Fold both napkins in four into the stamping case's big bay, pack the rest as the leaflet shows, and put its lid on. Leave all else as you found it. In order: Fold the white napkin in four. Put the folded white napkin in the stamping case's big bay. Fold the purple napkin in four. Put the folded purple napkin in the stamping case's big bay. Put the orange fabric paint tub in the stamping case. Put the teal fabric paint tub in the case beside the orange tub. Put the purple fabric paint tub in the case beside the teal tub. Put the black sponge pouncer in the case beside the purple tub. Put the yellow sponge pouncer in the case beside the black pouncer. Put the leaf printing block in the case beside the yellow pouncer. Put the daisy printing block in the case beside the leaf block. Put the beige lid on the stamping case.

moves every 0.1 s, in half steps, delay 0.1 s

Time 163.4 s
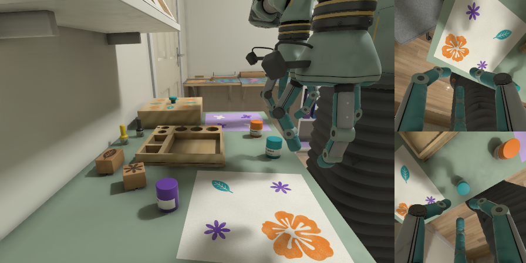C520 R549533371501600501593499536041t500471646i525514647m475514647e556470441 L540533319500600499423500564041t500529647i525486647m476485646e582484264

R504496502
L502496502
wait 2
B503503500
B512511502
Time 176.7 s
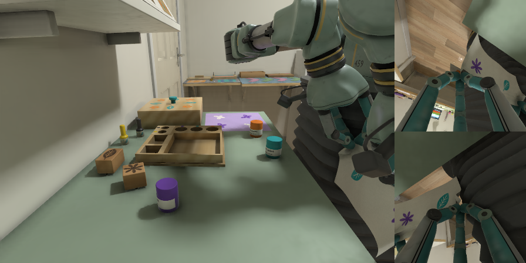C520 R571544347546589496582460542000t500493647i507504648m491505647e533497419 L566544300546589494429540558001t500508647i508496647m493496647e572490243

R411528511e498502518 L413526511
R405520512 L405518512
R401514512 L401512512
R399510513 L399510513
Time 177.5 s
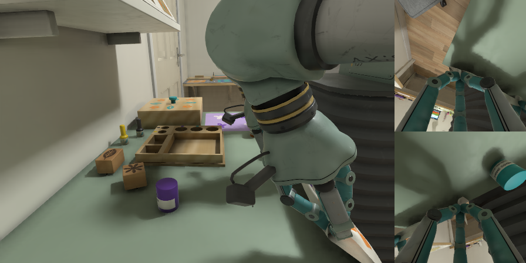C520 R541551350546589496581459542000t500493647i507504648m491505647e532493420 L536551304546589494429540558001t500508647i508496647m493496647e553491255

R429504509 L427506510
R443504508 L443504508
R462500506 L464502506
hold
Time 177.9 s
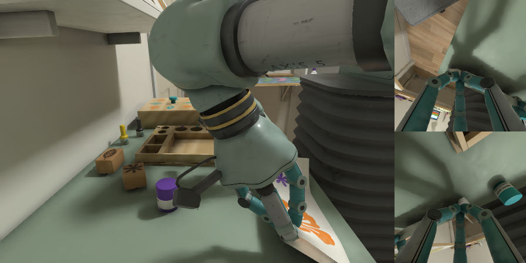C520 R529553351546589496581460542000t500493647i507504648m491505647e533492417 L524553305546589494429540558001t500508647i508496647m493496647e547491260

hold
L500498502
hold
hold
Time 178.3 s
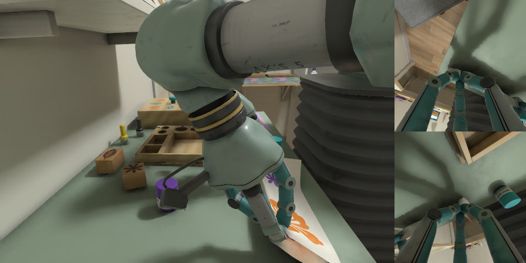C520 R527553352546589496582460542000t500493647i507504648m491505647e533491417 L522553305546589494429540558001t500508647i508496647m493496647e546491261

hold
hold
R504498502
Rt500510494i487492491m513493492 Lt500491495i487507492m511507492
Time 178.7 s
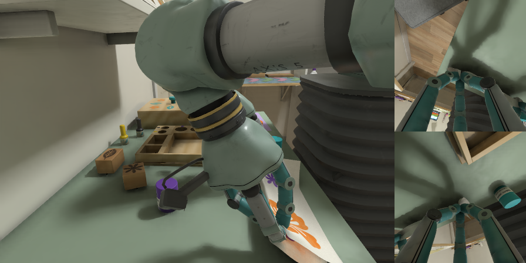C520 R527553352546589496582460542000t500493647i507504648m491505647e533491417 L522553305546589494429540558001t500508647i508496647m493496647e546491261

Rt500497498i499500496m501499497 Lt500506498i502498497m497499497
Rt500483499i513508498m488507499 Lt500522500i518489500m481489500
Rt500479500i518511500m484510500 Lt500528500i524485500m475486500
Rt500481500i518510501m484510501
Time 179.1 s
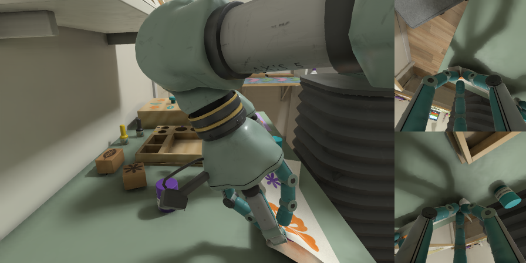C520 R527553352546589496582460542022t500479646i515509646m484509646e533491417 L522553305546589494429540558033t500527647i520489647m480488646e546491261

Rt500491500i510506501 Lm488493500
Rm496502500
hold
R502496502t500501500 L500496502
R498494502
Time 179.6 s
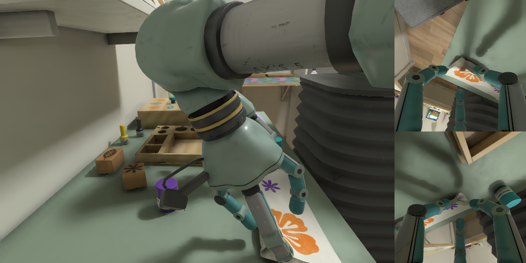C520 R527553352546589496582460542042t500470646i525515646m475515646e533491417 L522553305546589494429540558058t500537646i532481647m468481646e546491261

R496490502 L496492502
R492482503 L494486503
R494474503499500506500 L494476503500500504500
R498464502500500516500 L498468502501500512500
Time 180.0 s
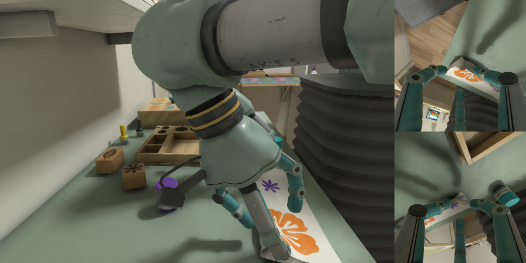C520 R526551352545589496582460542042t500471646i525515646m475515646e533490416 L521552305545589494429540558058t500537646i532481647m468481646e546490261

R503458514503500526500 L504462504500500522500
R509456533504500534500 L511458505502496534500
R513464565503500532500 L514464519500488536500
R517476601502500524500 L516480537498478534500
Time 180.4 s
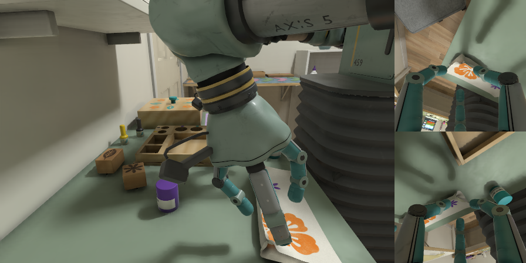C520 R526545356531595498587473541042t500471646i525515646m475515646e532483424 L521546306531595496423528557058t500537646i532481647m468481646e551488257

R515488629502500516500e498490633 L518496556495468529500
R515496643501500512500 L519508566495462525500
R515498647501500510500 L519512570495460525500
R517496647501498508500 L521514570496458523500
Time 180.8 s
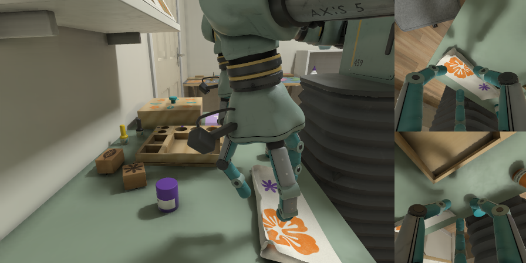C520 R528544377522597498589481541042t500471646i525515646m475514646e532482447 L523547315517598497410517540058t500537646i532481647m468481646e550491257

R519494647501498508500 L523514568498458522500
R522494649501498508500 L521512568500458522500
R522496649501498508500 L518510558500464520500
R521496647501498508500 L515508547502472516500
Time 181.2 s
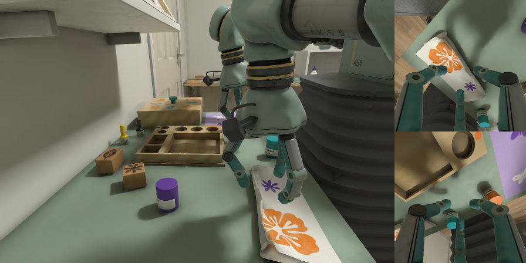C520 R530543400517598498590485542042t500471646i525515646m475514646e538479469 L526549326505600499402506519058t500537646i532481647m468481646e547496261

R519496645501498508500 L509504531501482510500
R517494645503498510500 L506502517501490506500
R517494645503500510500
R517494645503500510500
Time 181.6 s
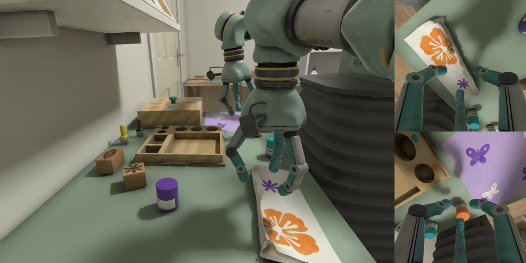C520 R533543423512599499590489542042t500471646i525515646m475514646e551477490 L527550330501600499401501511058t500537646i532481647m468481646e545498263

R519494647501500508500
R520494649501498508500
R522496651501498508500
R522494651503498510500
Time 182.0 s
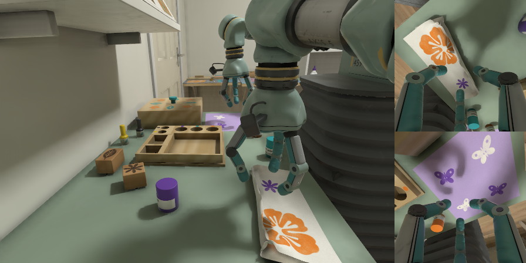C520 R535543447507600499590494543042t500471646i525515646m475514646e569476507 L527550330501600499401501511058t500537646i532481647m468481646e545498263

R522496649503500510500
R517496645503500510500
R515498627501500508500
R510498599501498506500
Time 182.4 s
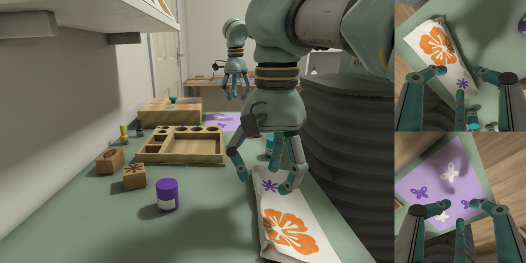C520 R538542470502600500590498543042t500471646i525515646m475514646e589478519 L527550330501600499401501511058t500537646i532481647m468481646e545498263

R509498565502498504500
hold
hold
hold
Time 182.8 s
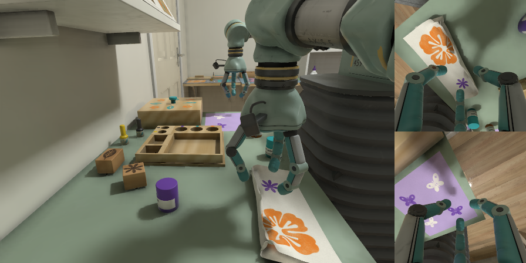C520 R539542479501600500590499544042t500471646i525515646m475514646e595479521 L527550330501600499401501511058t500537646i532481647m468481646e545498263

hold
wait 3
R500498496 L502498498
hold
hold
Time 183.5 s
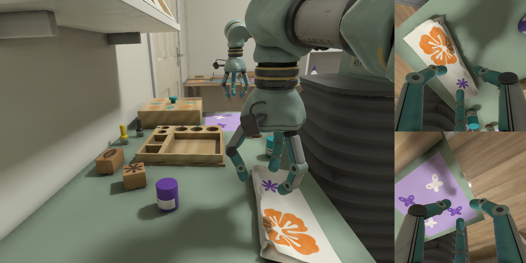C520 R539542479501600501590499544042t500471646i525515646m475514646e595479521 L527550330501600499401501511058t500537646i532481647m468481646e545498263

L502498498
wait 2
L506510497500502500500
L510520497500504500500
L512534497
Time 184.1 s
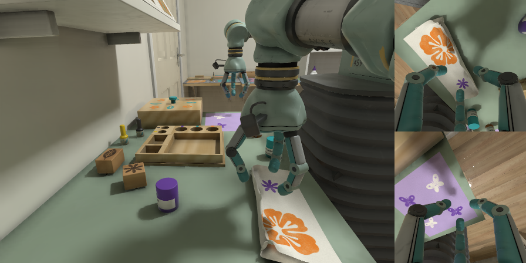C520 R539542479501600501590499544042t500471646i525515646m475514646e595479521 L527551330501600499401501511058t500537646i532481647m468481646e545498263

L512542499500504500500
L510544499500504500500
L508540497
L506530497
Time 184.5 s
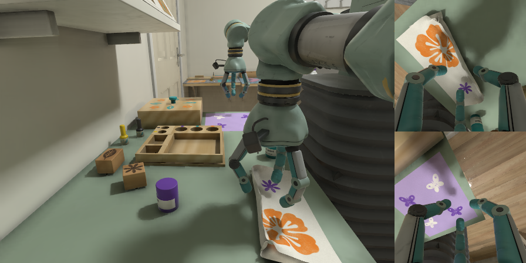C520 R539542479501600501590499544042t500471646i525515646m475514646e595479521 L529558329501600499401501514058t500537646i532481647m468481646e546502262

L504522498
L502512498
hold
hold
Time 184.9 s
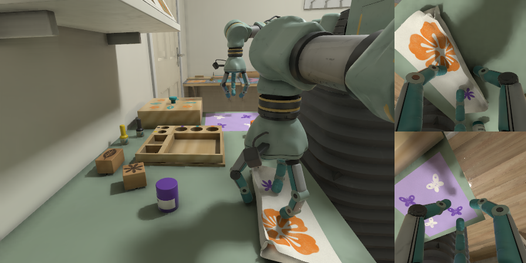C520 R539542479501600501590499544042t500471646i525515646m475514646e595479521 L529561329501600499401501514058t500537646i532481647m468481646e547504262

L502500500
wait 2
Lt500519500i492505502m508505502
hold
Li492504502m508505502
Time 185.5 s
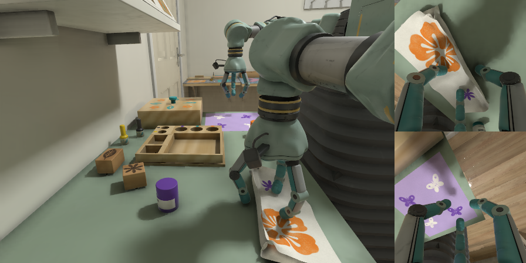C520 R539542479501600501590499544042t500471646i525515646m475514646e595479521 L529561329501600499401501514061t500551647i528484648m472484648e547504262

Li491505502m508505502
Li490505500m509505500
R502496498 Li489506499m511506499
Li488507498m512507498
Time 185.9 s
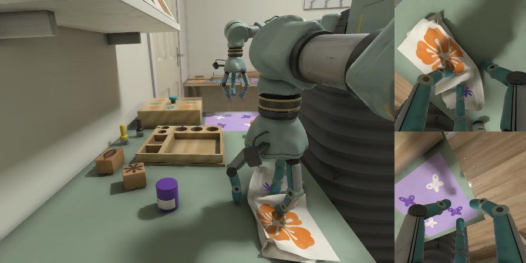C520 R539542479501600501590499544042t500471646i525515646m475514646e595479521 L529561329501600499401501514049t500556646i518489649m482489648e547504262

Li488507497m512507497
Li490506497m510506497
Lm506503498
hold
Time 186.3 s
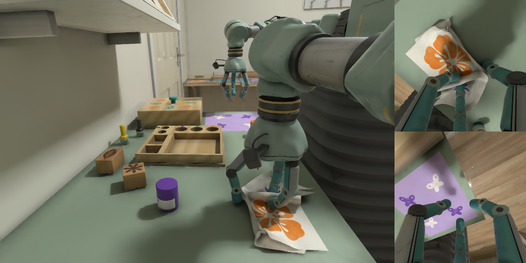C520 R539542478501600501590499544042t500471646i525515646m475514646e595479521 L529561329501600499401501514033t500556646i508496646m492496646e547504262

hold
hold
L502486498
L502472498
L500452500
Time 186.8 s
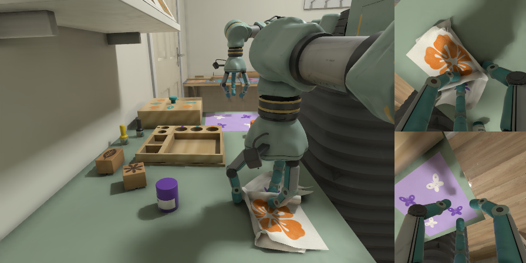C520 R539542478501600501590499544042t500471646i525515646m475514646e595479521 L529560329501600499401501514033t500556646i508496646m492496646e547503262

L500436502500498500500
L499418510
R502498500 L496402519502496500500
L489392531508496499500
